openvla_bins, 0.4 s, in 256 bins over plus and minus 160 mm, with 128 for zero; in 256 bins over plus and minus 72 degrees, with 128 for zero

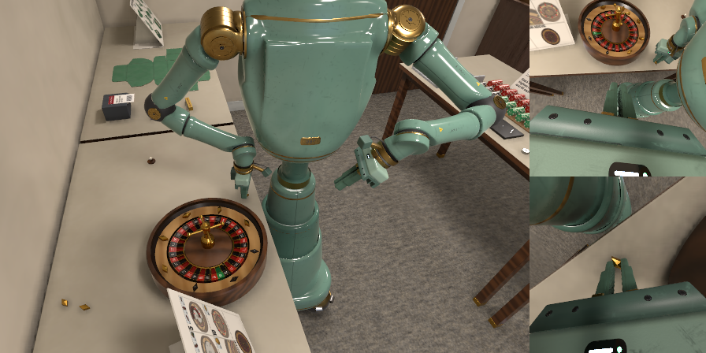R -75 62 1241, -2 73 69, -11 68 -73, 13. L 199 19 888, -68 53 51, 3 -68 73, 4. Base. Camera 1754, 3 -73 -68

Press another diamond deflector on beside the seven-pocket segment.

129 113 111 128 128 129 0 128 128 128 128 128 128 17 128 128 128
